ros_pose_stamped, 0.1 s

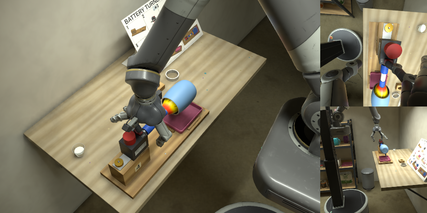R 502 93 209, 1 0 -100, 99 -11 1, 65, tips 0 -45 175, 30 124 157, 0 43 178, -30 122 159. Base. Camera 139 567 1056, 35 -53 -77, -85 -52 -3
pose: {position: {x: 0.5015, y: 0.0934, z: 0.2090}, orientation: {x: 0.746, y: 0.666, z: 0.003, w: 0.002}}
gripper: {position: 0.0649}
thumb: {thumb_x: 0.0000, thumb_y: -0.0450, thumb_z: 0.1754}
index: {index_x: 0.0303, index_y: 0.1244, index_z: 0.1570}
middle: {middle_x: 0.0000, middle_y: 0.0433, middle_z: 0.1783}
ring: {ring_x: -0.0303, ring_y: 0.1223, ring_z: 0.1592}
base: {forward: 0.0000, left: 0.0000, turn_left: 0.000}

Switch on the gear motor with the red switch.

pose: {position: {x: 0.5006, y: 0.0936, z: 0.2299}, orientation: {x: 0.746, y: 0.666, z: 0.002, w: 0.000}}
gripper: {position: 0.0654}
thumb: {thumb_x: 0.0000, thumb_y: -0.0454, thumb_z: 0.1755}
index: {index_x: 0.0303, index_y: 0.1252, index_z: 0.1568}
middle: {middle_x: 0.0000, middle_y: 0.0429, middle_z: 0.1785}
ring: {ring_x: -0.0303, ring_y: 0.1248, ring_z: 0.1567}
